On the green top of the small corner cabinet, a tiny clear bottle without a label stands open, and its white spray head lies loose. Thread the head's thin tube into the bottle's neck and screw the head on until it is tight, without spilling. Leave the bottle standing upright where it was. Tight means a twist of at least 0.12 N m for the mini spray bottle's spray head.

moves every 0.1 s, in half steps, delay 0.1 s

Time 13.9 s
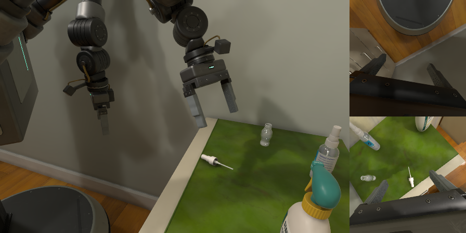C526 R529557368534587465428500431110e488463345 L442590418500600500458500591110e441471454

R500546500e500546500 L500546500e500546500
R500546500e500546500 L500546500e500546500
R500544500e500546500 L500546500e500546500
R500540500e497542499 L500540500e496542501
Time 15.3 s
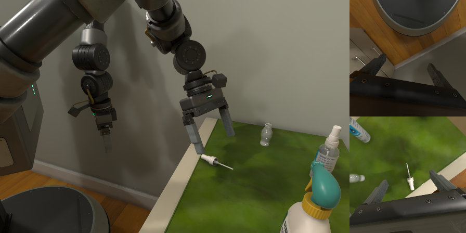C526 R529572368534587465428500431110e488478345 L442605418500600500458500591110e440485455

R497514499
R497518499500500500496
R497524499
R500526500500500500496
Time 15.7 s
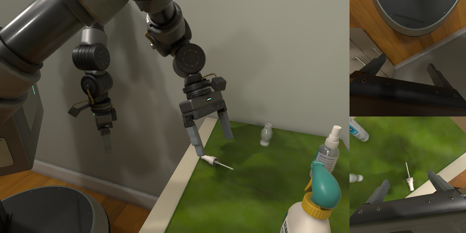C526 R529575368534587465428500431102e489480345 L442605418500600500458500591110e440485455

R499528503
R499530503500500500496
R496530501
R496530500500500500496
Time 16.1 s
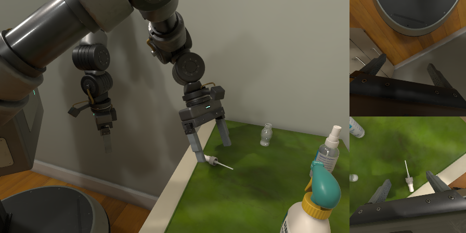C526 R529581368534587464428500431094e492484347 L442605418500600500458500591110e440485455

R496526500
R497522499500500500496
R499516498
R499512498500500500496
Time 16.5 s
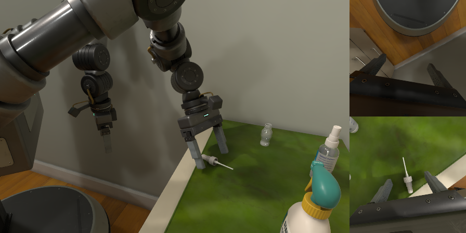C526 R528586368534587464428500431086e493487348 L442605418500600500458500591110e440485455

R500506500
R500502500500500500496
hold
R500500500500500500496
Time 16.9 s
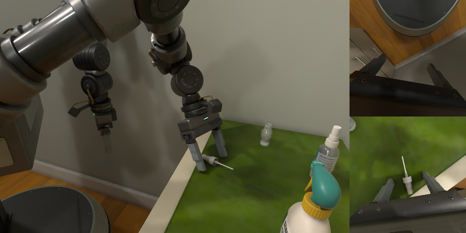C526 R528587368534587464428500431078e494487348 L442605418500600500458500591110e440485455

hold
R500498500500500500496
hold
R500500500499500498496
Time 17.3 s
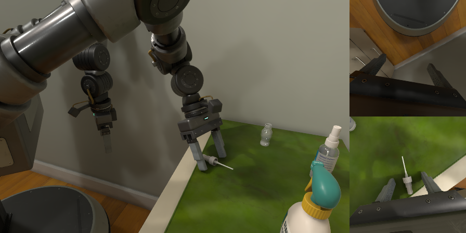C526 R528587368534587464428500431070e494487348 L442605418500600500458500591110e440485455

hold
R500500500500500500496
hold
R500498500500500500496
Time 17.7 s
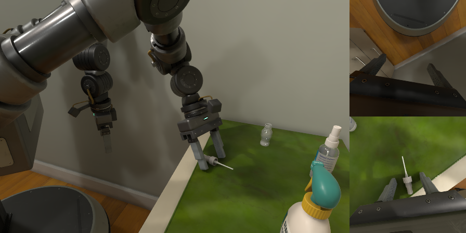C526 R528587368534587464428500431062e494487348 L442605418500600500458500591110e440485455

hold
R500500500500500500496
hold
R500500500500500500496
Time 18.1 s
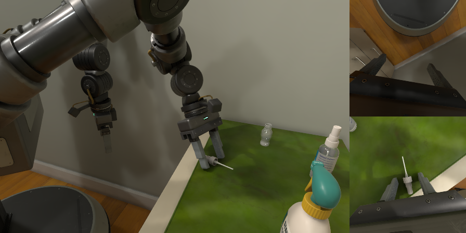C526 R528587368534587464428500431054e494487348 L442605418500600500458500591110e440485455

hold
R498500501500500500496
hold
R500500500500500500496
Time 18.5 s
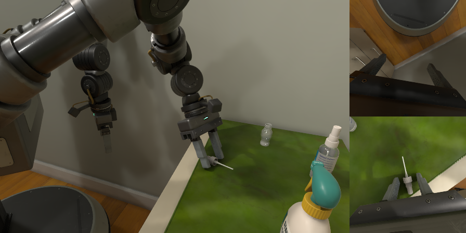C526 R528587368534587464428500431046e494487348 L442605418500600500458500591110e440485455

hold
R500500500500500500496
hold
R500500500500500500496
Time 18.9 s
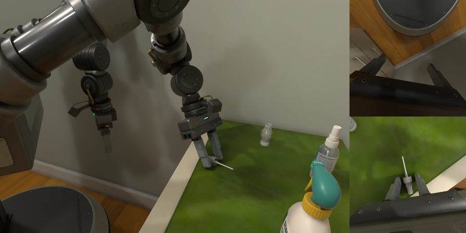C526 R528587368534587464428500431038e494487348 L442605418500600500458500591110e440485455

hold
R500500500500500500496
hold
R500500500500500500496
